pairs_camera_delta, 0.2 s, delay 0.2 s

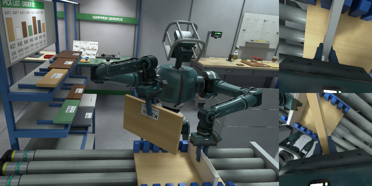R 52 80 854, 7 96 26, -62 24 -75, 18. L 286 305 919, -6 98 18, -99 -3 -14, 18. Base. Camera 1580, 8 -93 -37

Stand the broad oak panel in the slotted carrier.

R: position x=+0 y=-2 z=+0 rotation rx=-0.1 ry=+0.0 rz=+0.0 grip=-9 | L: position x=+0 y=+1 z=+1 rotation rx=+0.1 ry=+0.0 rz=+0.0 grip=+12
